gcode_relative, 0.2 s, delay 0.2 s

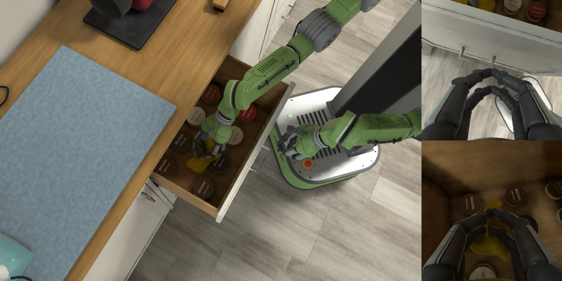R 632 71 712, 51 33 -79, 57 -82 3, 0, tips 18 -3 147, 18 6 148, -18 0 145, -18 -18 146. L 381 135 774, 36 -21 -91, -50 -87 0, 0, tips 18 4 146, 18 -5 146, -18 -5 146, -18 5 146. Camera 693 360 1760, -9 -29 -95, -97 26 1

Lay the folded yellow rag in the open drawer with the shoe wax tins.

T1 G91 G1 X15.1 Y1.5 Z-13.7 A-1.3 B-1.5 C0.9 S0.0
